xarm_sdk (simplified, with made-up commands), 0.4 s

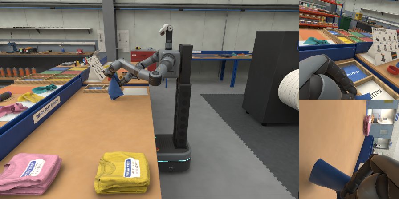R 497 89 137, 78 -10 -62, 12 99 0, 0, tips 15 42 124, 24 49 124, 6 52 126, -13 48 121. L 562 117 243, -22 -73 -64, -94 33 -5, 0, tips 17 -45 120, 24 -56 124, 6 -56 124, -13 -51 121. Base. Camera 299 1761 606, -4 -94 -35, -100 4 1
right.set_servo_cartesian([497.4, 89.1, 136.5, -179.8, 51.5, 173.1])
right.set_gripper_position(0)
right.move_thumb(15.0, 42.0, 123.6)
right.move_index(23.6, 48.5, 124.3)
right.move_middle(5.6, 51.5, 125.7)
right.move_ring(-12.6, 47.9, 121.2)
left.set_servo_cartesian([561.6, 117.1, 242.5, -175.2, -49.8, -113.0])
left.set_gripper_position(0)
left.move_thumb(16.5, -45.3, 120.3)
left.move_index(24.3, -55.8, 124.2)
left.move_middle(5.6, -55.9, 123.8)
left.move_ring(-13.0, -51.4, 121.0)
base.move(0.0, 0.0, 0.0)

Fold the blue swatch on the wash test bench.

right.set_servo_cartesian([487.2, 71.5, 163.6, -180.3, 45.7, 169.6])
right.move_thumb(21.5, 75.7, 105.3)
right.move_index(21.8, 28.8, 114.0)
right.move_middle(5.6, 38.3, 118.5)
right.move_ring(-13.1, 47.7, 121.2)
left.set_servo_cartesian([561.5, 117.0, 242.7, -175.2, -49.7, -113.0])
left.move_thumb(21.1, -67.1, 108.9)
left.move_index(22.4, -38.2, 116.3)
left.move_middle(5.6, -48.2, 120.2)
left.move_ring(-13.2, -51.8, 121.0)
base.move(0.1, 0.0, 0.0)
